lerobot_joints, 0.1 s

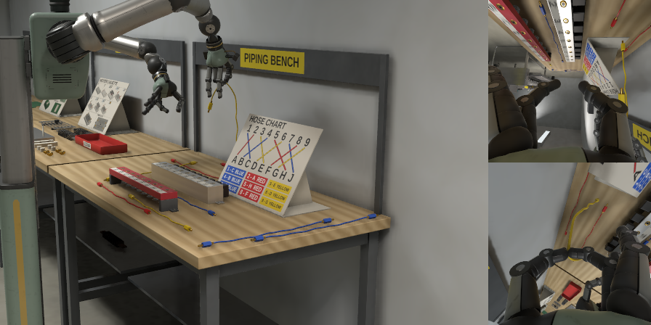R joints 115 9 -106 84 -60 12 -52, 630 74 368, 31 28 -91, -67 -61 -42, 0, tips 0 -11 129, 23 78 145, 0 5 131, -23 77 145. L joints 96 77 -108 126 -36 20 -27, 444 159 268, 12 -76 -64, 99 16 0, 28, tips 0 24 145, 23 -101 130, 0 -22 147, -23 -101 130. Torso joints 876. Base. Camera 39 -2374 608, 26 94 -21, 97 -26 0
{"right_j1.pos": 115.2, "right_j2.pos": 9.4, "right_j3.pos": -106.1, "right_j4.pos": 83.9, "right_j5.pos": -59.5, "right_j6.pos": 11.9, "right_j7.pos": -52.2, "right_grip.pos": 0, "right_thumb_x.pos": 0.0, "right_thumb_y.pos": -11.1, "right_thumb_z.pos": 129.1, "right_index_x.pos": 23.0, "right_index_y.pos": 77.6, "right_index_z.pos": 145.3, "right_middle_x.pos": 0.0, "right_middle_y.pos": 4.6, "right_middle_z.pos": 131.1, "right_ring_x.pos": -23.0, "right_ring_y.pos": 77.3, "right_ring_z.pos": 145.0, "left_j1.pos": 95.6, "left_j2.pos": 76.7, "left_j3.pos": -108.0, "left_j4.pos": 125.9, "left_j5.pos": -35.6, "left_j6.pos": 19.8, "left_j7.pos": -27.0, "left_grip.pos": 22, "left_thumb_x.pos": 0.0, "left_thumb_y.pos": 23.6, "left_thumb_z.pos": 144.6, "left_index_x.pos": 23.0, "left_index_y.pos": -101.5, "left_index_z.pos": 130.3, "left_middle_x.pos": 0.0, "left_middle_y.pos": -22.1, "left_middle_z.pos": 146.5, "left_ring_x.pos": -23.0, "left_ring_y.pos": -101.5, "left_ring_z.pos": 130.2, "t1.pos": 876.2, "forward.pos": 0.0, "left.pos": 0.0, "turn_left.pos": 0.0}

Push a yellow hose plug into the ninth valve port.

{"right_j1.pos": 116.8, "right_j2.pos": 16.9, "right_j3.pos": -103.6, "right_j4.pos": 96.5, "right_j5.pos": -58.4, "right_j6.pos": 9.4, "right_j7.pos": -52.3, "right_grip.pos": 0, "right_thumb_x.pos": 0.0, "right_thumb_y.pos": -7.1, "right_thumb_z.pos": 126.9, "right_index_x.pos": 23.0, "right_index_y.pos": 77.7, "right_index_z.pos": 145.4, "right_middle_x.pos": 0.0, "right_middle_y.pos": -1.7, "right_middle_z.pos": 126.9, "right_ring_x.pos": -23.0, "right_ring_y.pos": 77.4, "right_ring_z.pos": 145.0, "left_j1.pos": 92.8, "left_j2.pos": 68.3, "left_j3.pos": -108.2, "left_j4.pos": 125.5, "left_j5.pos": -32.4, "left_j6.pos": 12.4, "left_j7.pos": -23.1, "left_grip.pos": 23, "left_thumb_x.pos": 0.0, "left_thumb_y.pos": 24.2, "left_thumb_z.pos": 144.6, "left_index_x.pos": 23.0, "left_index_y.pos": -103.1, "left_index_z.pos": 128.7, "left_middle_x.pos": 0.0, "left_middle_y.pos": -22.4, "left_middle_z.pos": 146.7, "left_ring_x.pos": -23.0, "left_ring_y.pos": -103.1, "left_ring_z.pos": 128.7, "t1.pos": 876.6, "forward.pos": -0.1, "left.pos": -0.1, "turn_left.pos": 0.0}
